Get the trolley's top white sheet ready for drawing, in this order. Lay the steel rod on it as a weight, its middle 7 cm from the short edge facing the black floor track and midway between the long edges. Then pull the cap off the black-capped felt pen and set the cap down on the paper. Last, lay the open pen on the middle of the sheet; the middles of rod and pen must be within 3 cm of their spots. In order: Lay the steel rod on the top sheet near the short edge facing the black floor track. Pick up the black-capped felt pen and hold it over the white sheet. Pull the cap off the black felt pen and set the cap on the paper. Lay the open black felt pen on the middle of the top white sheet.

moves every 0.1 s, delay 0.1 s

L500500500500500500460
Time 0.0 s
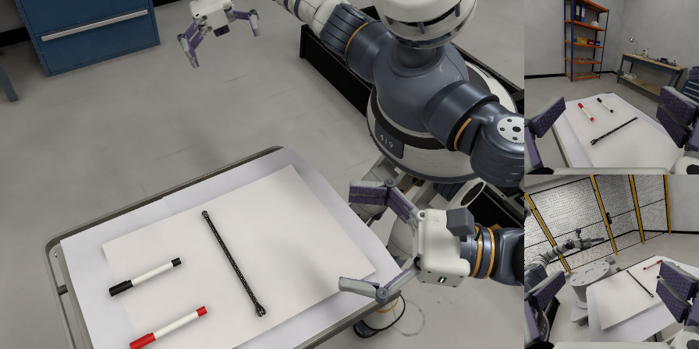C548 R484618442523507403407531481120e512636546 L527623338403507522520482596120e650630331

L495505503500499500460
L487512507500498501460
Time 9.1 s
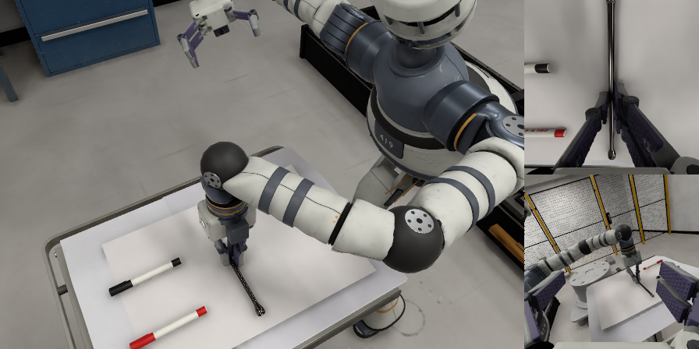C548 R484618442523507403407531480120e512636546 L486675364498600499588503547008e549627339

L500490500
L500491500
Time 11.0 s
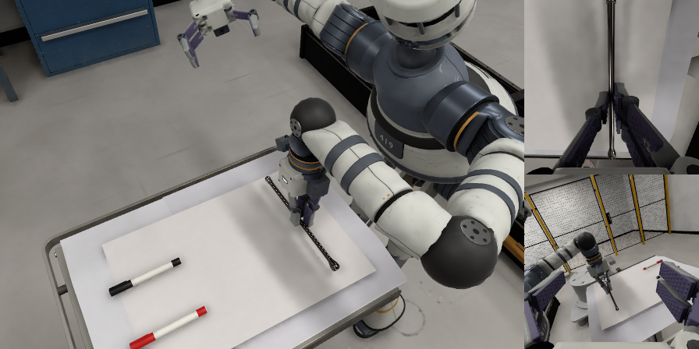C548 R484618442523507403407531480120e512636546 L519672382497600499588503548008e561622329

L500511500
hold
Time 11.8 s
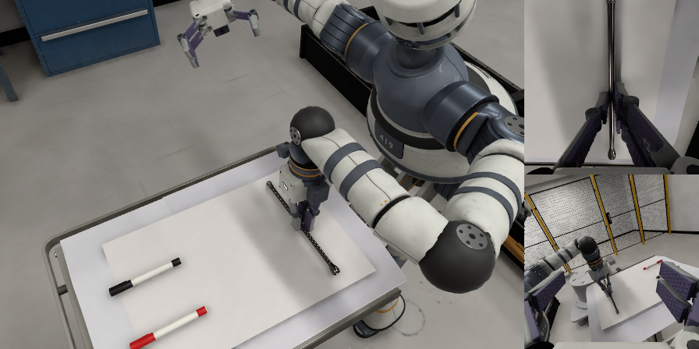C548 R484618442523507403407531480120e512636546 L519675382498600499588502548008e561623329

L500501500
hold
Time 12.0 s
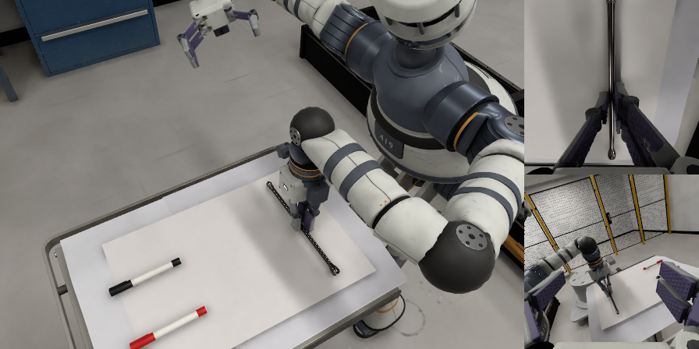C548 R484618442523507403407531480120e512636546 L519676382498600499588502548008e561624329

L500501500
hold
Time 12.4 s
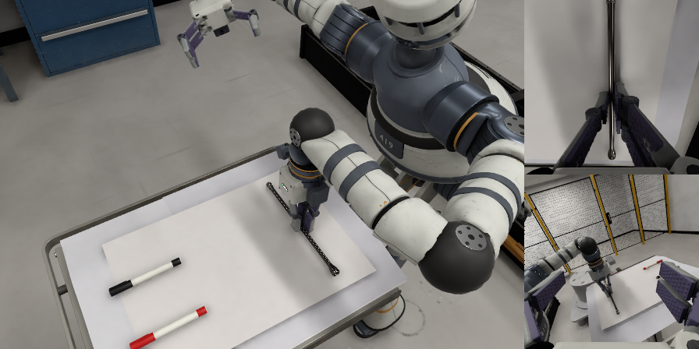C548 R484618442523507403407531480120e512636546 L519676382498600499588502548008e561624329

L500501500
hold
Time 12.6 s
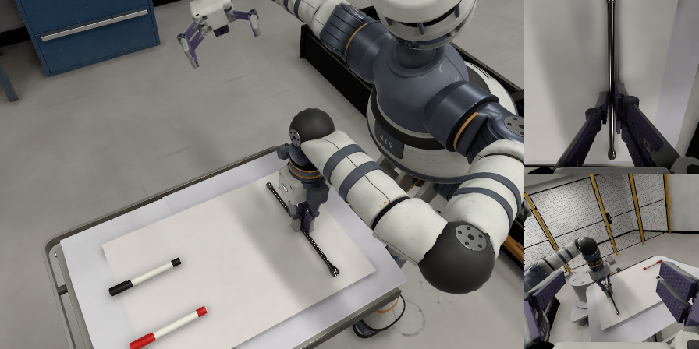C548 R484618442523507403407531480120e512636546 L519676382498600499588502548008e561624329

L501501500
L501501500
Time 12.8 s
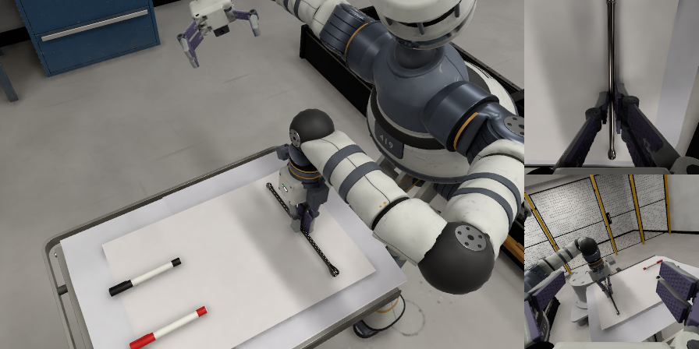C548 R484618442523507403407531480120e512636546 L519677382498600499588502548008e561624329

L500501500
hold
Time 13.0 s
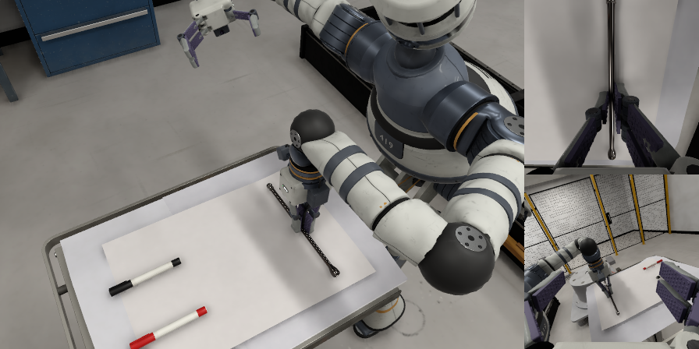C548 R484618442523507403407531480120e512636546 L519677382498600499588502548008e561624329

L500501501
hold
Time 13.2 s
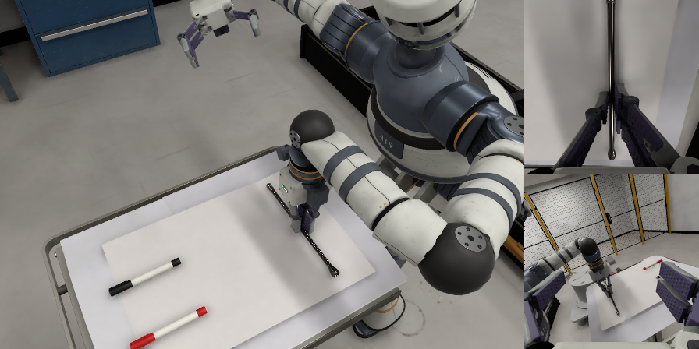C548 R484618442523507403407531480120e512636546 L519677382498600499588502548008e561624329

L500500500
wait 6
L500500500500500500511
hold
hold
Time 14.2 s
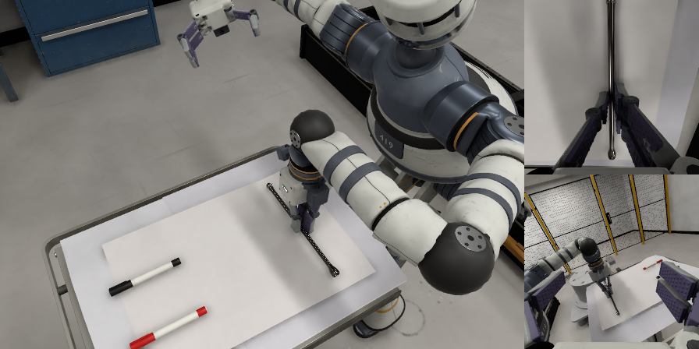C548 R484618442523507403407531480120e512636546 L519677382498600499588502548008e561624329

hold
hold
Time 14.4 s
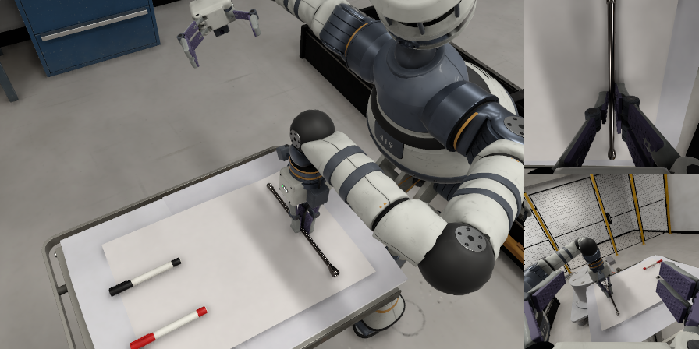C548 R484618442523507403407531480120e512636546 L519677382498600499588502548019e561624329

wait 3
L500499500
L500498500
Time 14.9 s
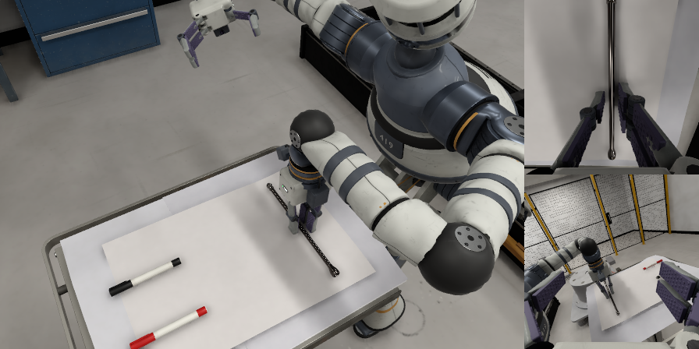C548 R484618442523507403407531480120e512636546 L519677382498600499588502548019e561624329

L500496500
L500492500
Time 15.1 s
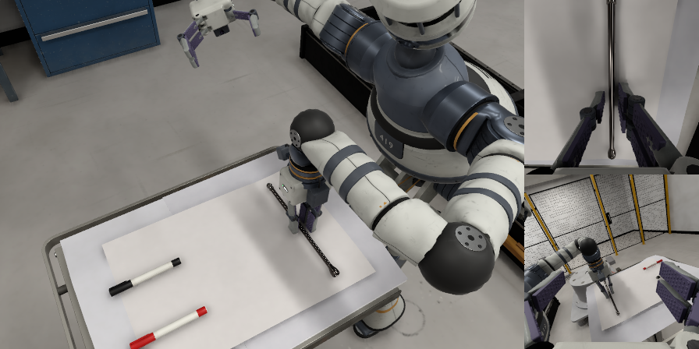C548 R484618442523507403407531480120e512636546 L519676382498600499588502548019e561624329

L500489500
L497488498500496501500
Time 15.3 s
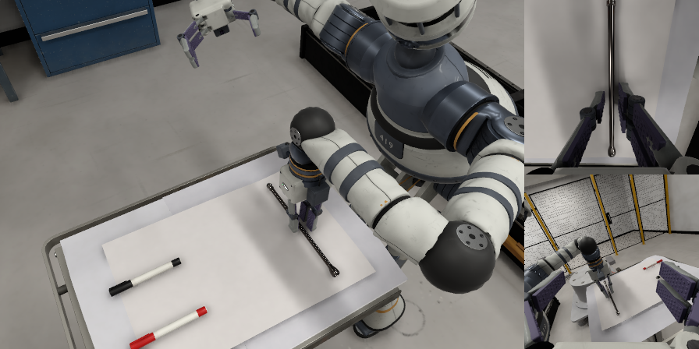C548 R484618442523507403407531480120e512636546 L519674382498600499588502548019e561622329

L494487497501492502500
L490485495503488503500
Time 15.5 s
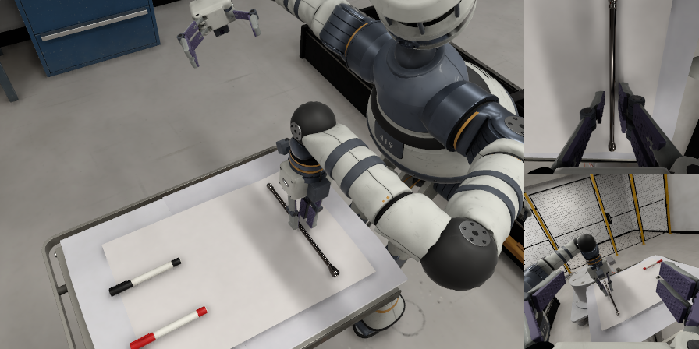C548 R484618442523507403407531480120e512636546 L518672382497600499586503552019e562621329

L486483494503484504500
L482485493503482504500
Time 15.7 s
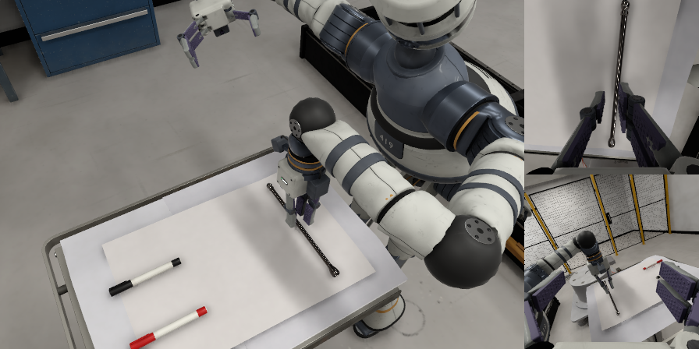C548 R484618442523507403407531480120e512636546 L516668381495600501580503560019e563619329

L479489492503482504500
L476493491503482504500
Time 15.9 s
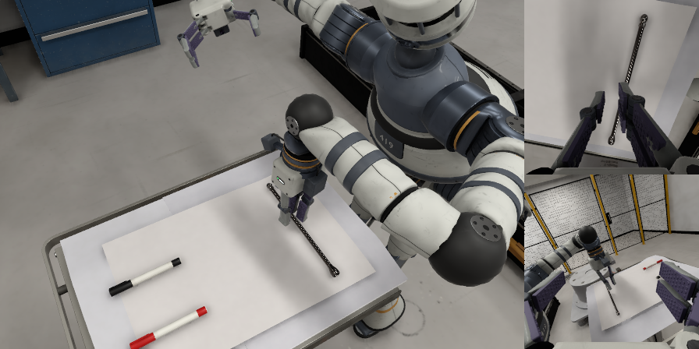C548 R484618442523507403407531480120e512636546 L512665379492600503571504570019e562618329

L474497491504482505500
L473498491504482505500
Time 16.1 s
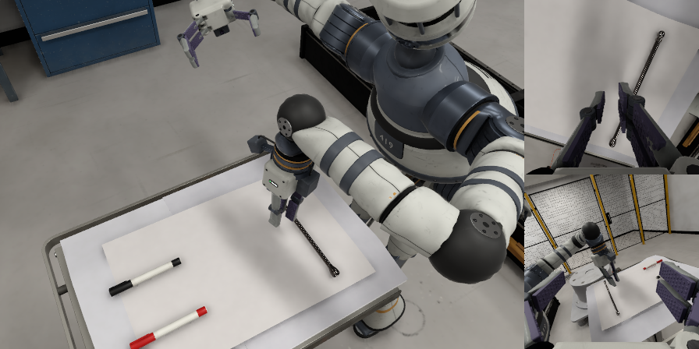C548 R484618442523507403407531481120e512636546 L506664377489599504561504580019e562618330

L473499491503482505500
L473499491503482505500
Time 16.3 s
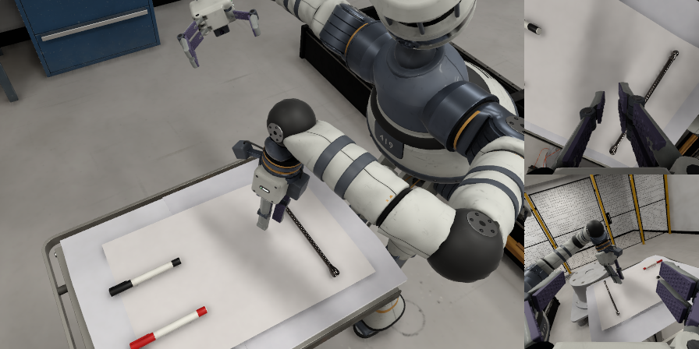C548 R484618442523507403407531481120e512636546 L501663375485599505549503587019e561618331

L473499491503482505500
L473498491503482505500e492503505
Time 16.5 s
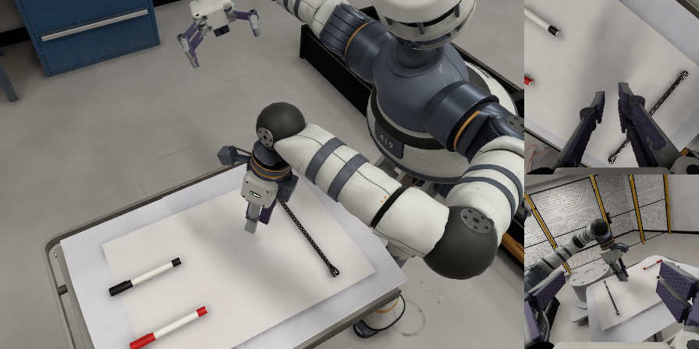C548 R484618442523507403407531481120e512636546 L495663373481598505537502593019e559618332

L472498491503482505500e491503506
L472499491503482505500e491501507
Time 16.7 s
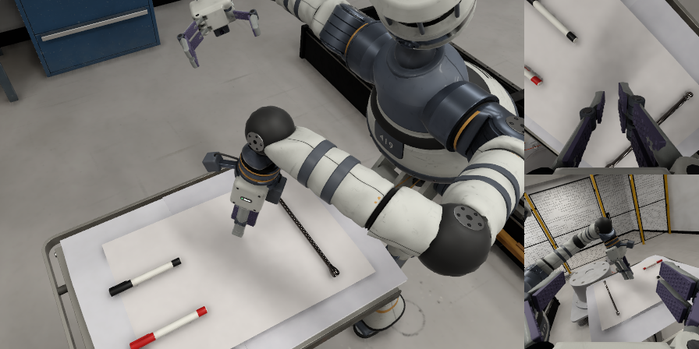C548 R484618442523507403407531481120e512636546 L489663371478597505524500597019e557619333

L472499491503482505500e491500508
L473499491503482505500e490501508
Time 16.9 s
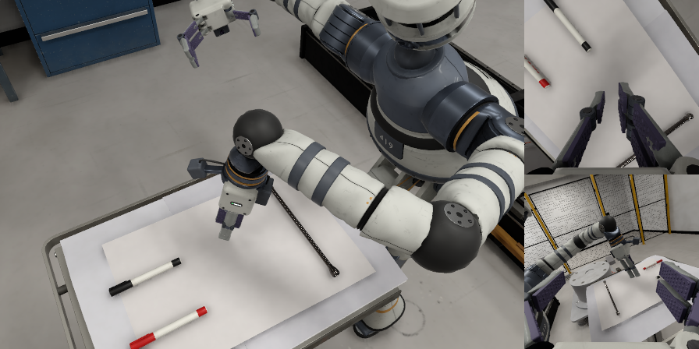C548 R484618442523507403407531481120e512636546 L483662369474597504510498599019e555619335

L472498491503482505500e490501509
L473500490503483505500e490502510
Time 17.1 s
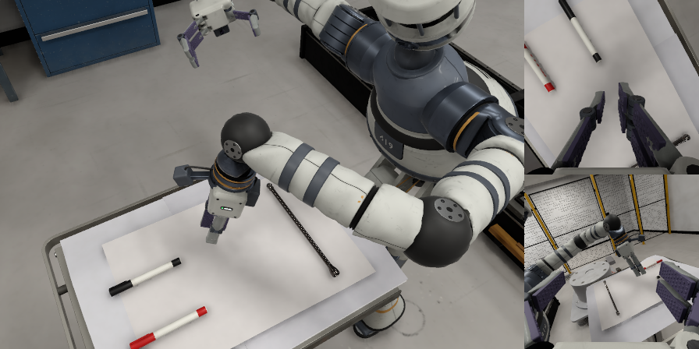C548 R484618442523507403407531481120e512636546 L477662367471596503497496600019e553619337

L473503490502482505500
L475506491502482505500
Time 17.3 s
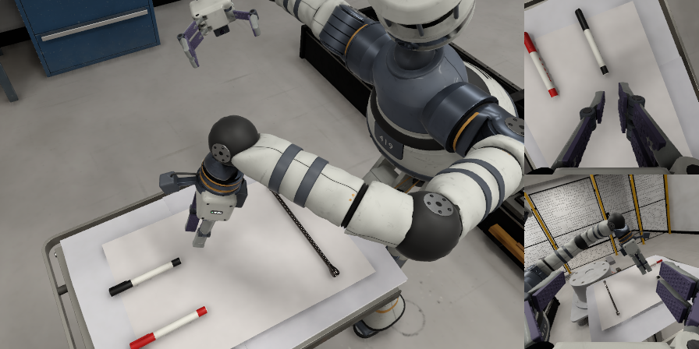C548 R484617442523507403407531480120e512636546 L471662365468595501484493598019e550619340

L478510491503482505500
L482512491503483505500
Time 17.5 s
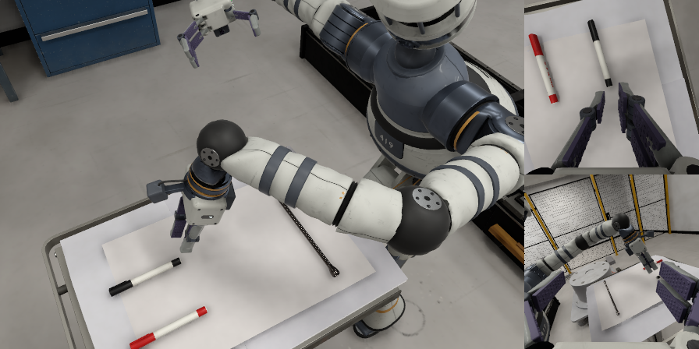C548 R484618442523507403407531481120e512636546 L466664363465594499471490595019e548621342

L486515492502484505500
L489513495502488504500
